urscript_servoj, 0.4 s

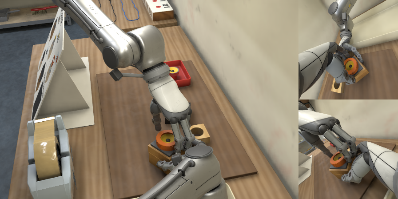R joints 26 3 -28 57 84 -43 -12, 574 107 48, -36 79 -50, 91 41 0, 66, tips 12 10 134, 25 91 136, 7 92 136, -11 92 132. L joints 48 46 -82 97 66 -31 -11, 569 120 96, -2 2 -100, -30 95 3, 74, tips 11 -6 134, 25 -95 136, 7 -96 135, -11 -44 71. Torso joints 941. Base. Camera 341 -431 668, 25 75 -61, 93 -35 -5
servoj([0.4592, 0.0467, -0.4898, 0.9922, 1.4696, -0.7551, -0.2082]) # right
rq_move(94) # right
set_thumb([0.012, 0.010, 0.134]) # right
set_index([0.025, 0.091, 0.136]) # right
set_middle([0.007, 0.092, 0.136]) # right
set_ring([-0.011, 0.092, 0.132]) # right
servoj([0.8450, 0.7994, -1.4361, 1.6931, 1.1549, -0.5380, -0.1887]) # left
rq_move(74) # left
set_thumb([0.011, -0.006, 0.134]) # left
set_index([0.025, -0.095, 0.136]) # left
set_middle([0.007, -0.096, 0.135]) # left
set_ring([-0.011, -0.044, 0.071]) # left
set_torso([0.941])
set_base([0.000, 0.000, 0.0000])

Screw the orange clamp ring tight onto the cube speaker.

servoj([0.4608, 0.0447, -0.4876, 0.9831, 1.4753, -0.7553, -0.2195]) # right
rq_move(130) # right
set_thumb([0.015, 0.055, 0.123]) # right
set_index([0.023, 0.065, 0.132]) # right
set_middle([0.007, 0.079, 0.133]) # right
set_ring([-0.012, 0.086, 0.131]) # right
servoj([0.4237, 0.6176, -1.0361, 1.7733, 0.2454, -0.9400, 0.7475]) # left
set_thumb([0.012, -0.006, 0.134]) # left
set_base([0.000, 0.000, 0.0002])
